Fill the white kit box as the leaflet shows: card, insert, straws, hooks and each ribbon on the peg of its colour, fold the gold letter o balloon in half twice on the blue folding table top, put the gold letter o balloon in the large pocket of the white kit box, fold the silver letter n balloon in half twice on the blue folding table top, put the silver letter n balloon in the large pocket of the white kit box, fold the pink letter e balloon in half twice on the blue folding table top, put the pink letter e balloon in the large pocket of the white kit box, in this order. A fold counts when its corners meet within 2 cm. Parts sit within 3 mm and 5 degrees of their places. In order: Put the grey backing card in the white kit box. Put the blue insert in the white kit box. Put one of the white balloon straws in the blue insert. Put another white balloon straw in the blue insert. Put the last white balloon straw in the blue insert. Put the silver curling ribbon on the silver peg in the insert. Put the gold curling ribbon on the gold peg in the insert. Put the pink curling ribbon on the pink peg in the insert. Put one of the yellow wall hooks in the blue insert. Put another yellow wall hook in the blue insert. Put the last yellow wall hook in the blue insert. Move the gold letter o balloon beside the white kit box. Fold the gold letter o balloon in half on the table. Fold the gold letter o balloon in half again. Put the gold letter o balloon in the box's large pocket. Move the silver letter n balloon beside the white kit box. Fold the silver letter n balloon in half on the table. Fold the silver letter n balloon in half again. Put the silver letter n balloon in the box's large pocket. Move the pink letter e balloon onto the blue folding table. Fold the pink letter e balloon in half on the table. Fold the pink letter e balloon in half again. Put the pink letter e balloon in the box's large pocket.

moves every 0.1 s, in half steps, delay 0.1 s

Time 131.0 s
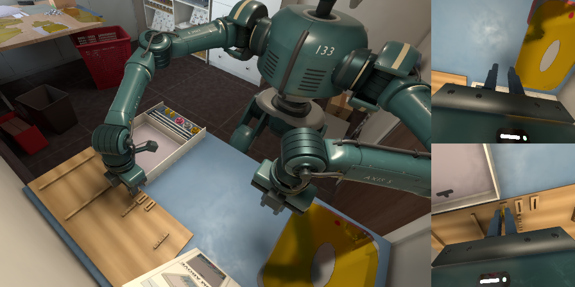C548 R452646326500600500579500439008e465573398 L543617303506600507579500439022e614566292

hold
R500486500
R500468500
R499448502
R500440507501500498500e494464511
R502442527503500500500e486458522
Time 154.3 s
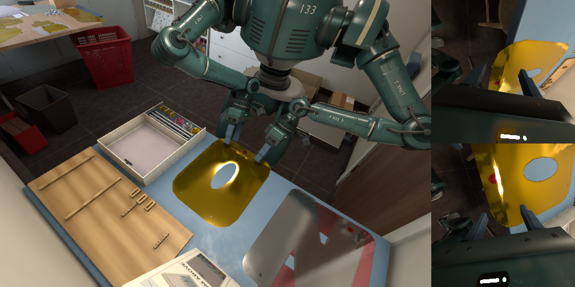C548 R528653383479584450448447432070e478570391 L554653365455584470448448432070e640591342

R486508480498500501492e496490500 L485510479498500504492e492496495
R489490486498500501500 L489492486498500501500
R496480498498498501483 L498478497498500501482
R502476503 L502476503500500500500
R505480504500500500480 L505480504500500500480
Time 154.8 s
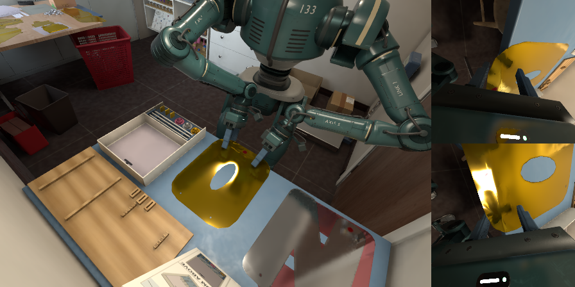C548 R526652380478583449450445433049e477567391 L551652362453582468449445433049e639589341

R502480503 L502480503
R502480503500500500481 L501480502500500500481
R501480502 L500480500
R499482498500500500486 L499480498500500500486
R498482497 L499482498
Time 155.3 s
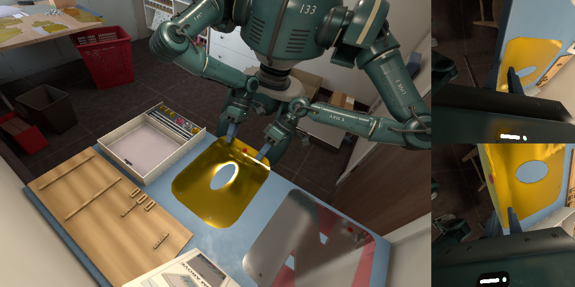C548 R527646381478583449450445433016e476563391 L552647362453583468449445433016e640587340

R498484497500500500497 L498484497500500500497
R498488497 L498490497
L499494498
hold
hold
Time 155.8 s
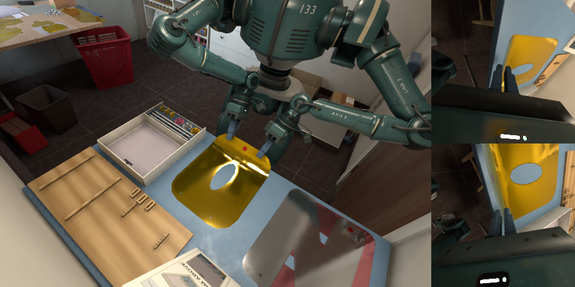C548 R526643380478583449450445433007e475561391 L551643362453583468449446433007e640586340

R500500500500500500493 L500502500500500500493
hold
hold
hold
hold
R498492497503502498509 L496492498501500497509
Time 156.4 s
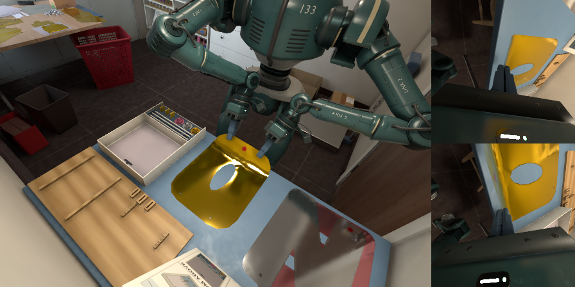C548 R526643380478583449450445433002e475561391 L551644362453583468449446433002e640586340

R494480494507502496500 L493480492504500495500
R491464489509500492500 L491464489510500494500
R488450484513500490500e460438526 L488450484513500490500e496480489
R481440476518500487500e451424539 L483440475517500485500e475442470
R476438468521500485500 L476438468522500482500
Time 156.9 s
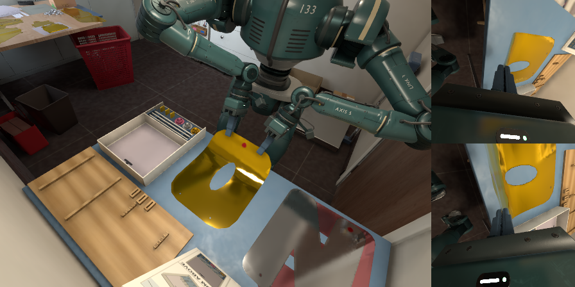C548 R523632376485590458445457428002e466548397 L549633358460589477445457429002e636578335

R469444460525500480500 L468444458525500480500
R465452453529500478500 L465454453529500478500
R462462448530500475500 L462464448531498477500
R457470444530500475500 L458470446532500476500
R455480440525500480500 L455480443527500479500
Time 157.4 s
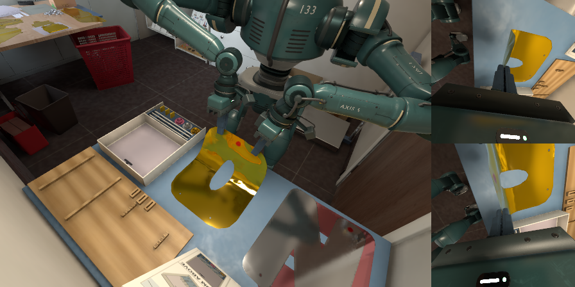C548 R513620363504598483440489421002e453539411 L538620344480598502440489421002e624565330

R455490440520500483500 L455490440520500483500
R454502439518500487500 L454502439516500488500
R454514439513498490500 L454514439513500490500
R457522439508498493500 L455526440508498493500
R456530442 L456534442502498496500
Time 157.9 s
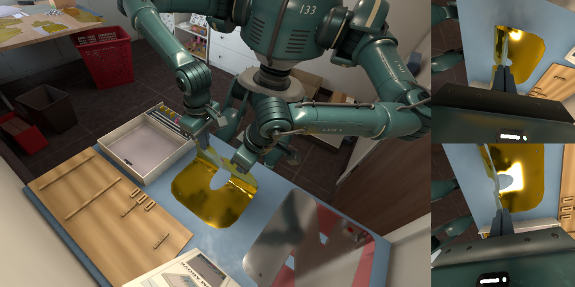C548 R500621346516599498440509421002e454547408 L525621328491598518439509421002e605566330

R458540446500500500500 L460542445
R460546449 L462546448
R467548457 L469550456498500501500
R475544466 L476548463
R484534477 L486536476
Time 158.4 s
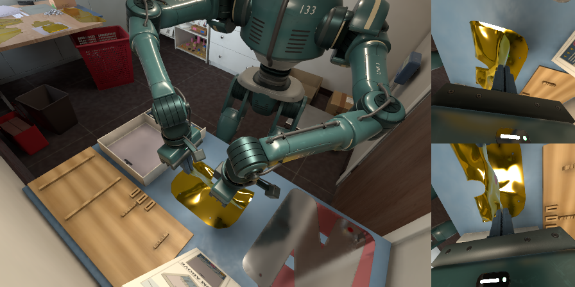C548 R491633333517599499440509421002e460557402 L516633315491598518439509421002e589571334

R489524486 L492524486
L496512493
hold
R498500501
hold
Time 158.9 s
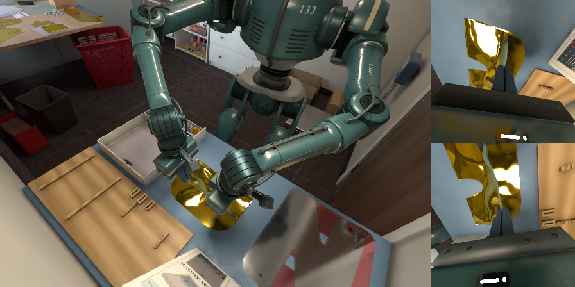C548 R489636331516599499440509421002e461559401 L514636313491598517439508421002e587573335

hold
R500500500
hold
hold
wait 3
R498506497500500500514 L498506497500500500514
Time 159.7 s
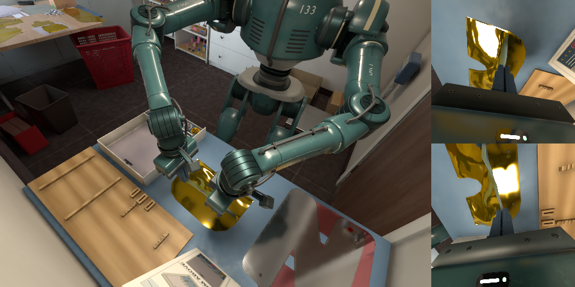C548 R489636331516599499440509421002e461559401 L514636313491598517439508421002e587573335

R496510493500500500526 L496512493500500500526
R496510493 L494512494
R498504497500500500526 L495506496500500500528
R500496500 L497496499
R499490503500500500540 L501490502
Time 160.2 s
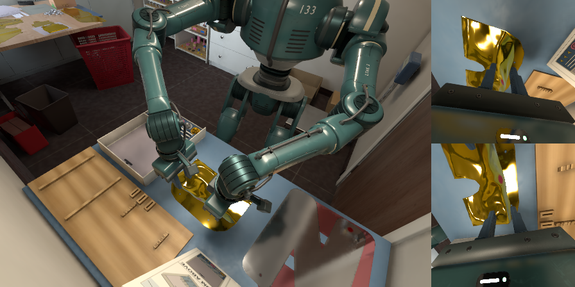C548 R488638330516599499440509421040e462560400 L513638312491598517439509421039e585573336

R504488514498500501540e486480511 L512488509e523488488
R508486530495502503540 L528492523498500501500
R512482544494504506540 L546492542495500503500
R515480554494506506540 L561490557493500504500
R523482551496516505534 L574488566494500506500
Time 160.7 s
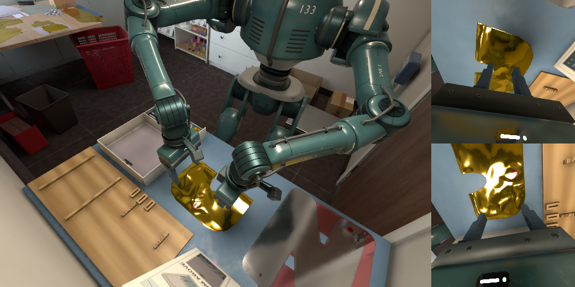C548 R491633339513599494437503422085e455553406 L523635321489598514439505421040e601572331

R532490539500534504500 L585486577494500506500e612490489
R539496526502550503500 L591488588493500509500e613488498
R540502516505558501500 L582496600491502517500
R541504511507562500500 L572508610489504525540
R540504509508560502500 L549522615488506535540
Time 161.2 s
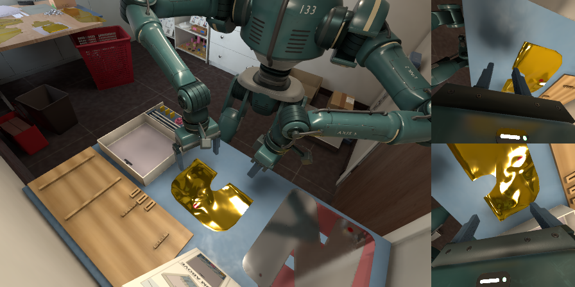C548 R501632346507599492409503458110e457548405 L546634346476597505439489422040e633572333

R539506507507558503500 L527532616486508543540
R539506507505558501500e529492474 L516534614485510546536
R537504508504556500500e526492478 L510530603487510545500
R537504508504556500500e528496476 L507526586488508539500
R540506509507560500500 L503518561491506528500
